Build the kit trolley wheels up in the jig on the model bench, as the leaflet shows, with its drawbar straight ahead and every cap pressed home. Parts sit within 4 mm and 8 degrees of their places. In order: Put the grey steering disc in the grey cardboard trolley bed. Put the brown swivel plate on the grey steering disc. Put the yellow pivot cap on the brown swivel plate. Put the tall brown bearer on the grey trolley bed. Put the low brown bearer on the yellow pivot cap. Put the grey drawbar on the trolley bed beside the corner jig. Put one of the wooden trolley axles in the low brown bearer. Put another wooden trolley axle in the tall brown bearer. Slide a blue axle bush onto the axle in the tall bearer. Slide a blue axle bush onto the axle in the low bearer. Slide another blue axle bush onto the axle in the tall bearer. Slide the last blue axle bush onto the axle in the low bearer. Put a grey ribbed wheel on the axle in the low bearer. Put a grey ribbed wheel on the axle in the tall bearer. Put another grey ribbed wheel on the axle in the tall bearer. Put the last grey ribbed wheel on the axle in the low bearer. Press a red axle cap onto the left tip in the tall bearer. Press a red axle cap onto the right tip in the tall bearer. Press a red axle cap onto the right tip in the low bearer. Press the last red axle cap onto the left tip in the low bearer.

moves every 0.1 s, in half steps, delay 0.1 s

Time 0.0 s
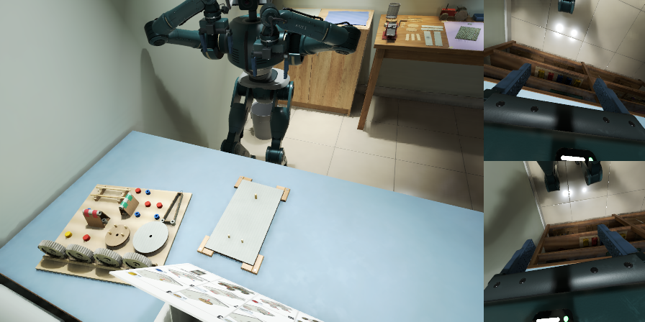C544 R466617541500600500594500465110e401596556 L517626495500600500594500466110e587600500

hold
B503501500
B511503499
B522506497
B533509496
B543512495
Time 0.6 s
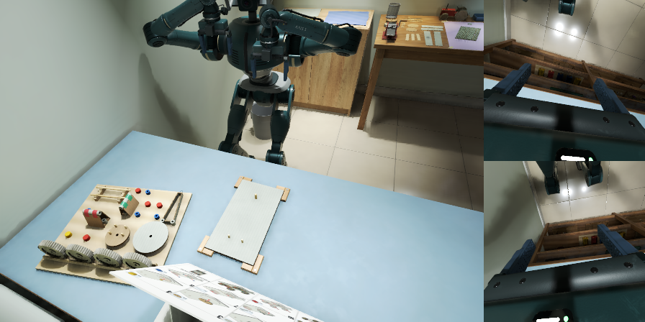C544 R464617533500600500594500465110e400596548 L516626486500600500594500465110e586600491

B551514495
B557516494
B562517493
B565518492
B566518492
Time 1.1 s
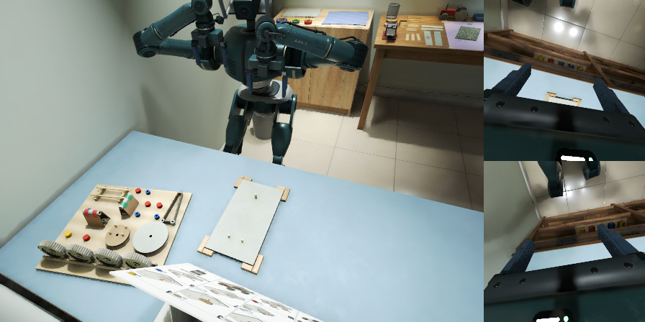C544 R460617502500600500593500462110e396596519 L510626455500600500593500463110e580600458

B564518493
B561517493
B556516494
B549514495
B541512496
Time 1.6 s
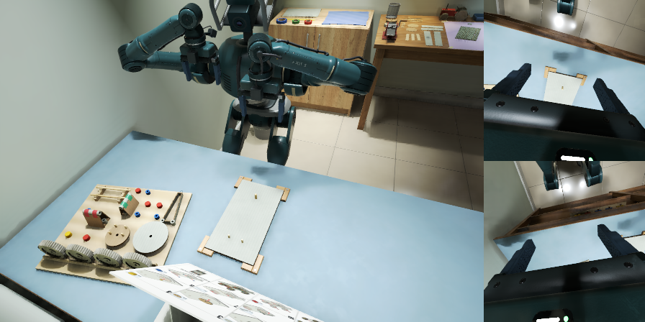C544 R455617471500600500592500460110e391596490 L504626422500600500592500460110e574600424

B531509496
B520506497
B509502499
hold
hold
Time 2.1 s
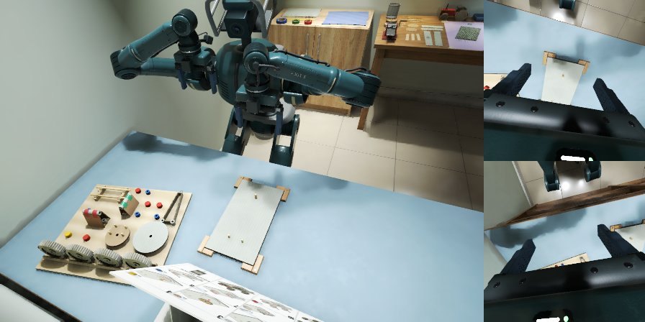C544 R453617462500600500591500460110e389596481 L502626412500600500592500460110e572600413

hold
hold
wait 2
R488504489e493496511 L499500484496500501500e506492504
R476508476e485492524 L499500465493502504500e509484510
R462512460498502501500e481492531 L496498442489502506500e513480515
